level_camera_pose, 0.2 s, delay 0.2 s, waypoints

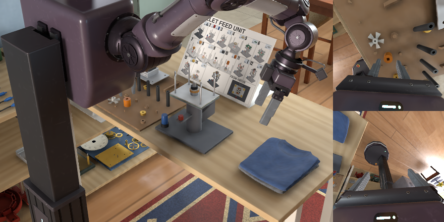R 233 705 1070, -38 92 -13, -6 -16 -98, 110. L -179 1078 1785, 0 100 0, 95 0 31, 44. Base. Camera 1914, -1 55 84, 100 1 0
R558676517462592487494484402110 L455770696500600500595500531044 B500500500

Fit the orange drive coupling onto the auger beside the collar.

L455773696500600500591500541044
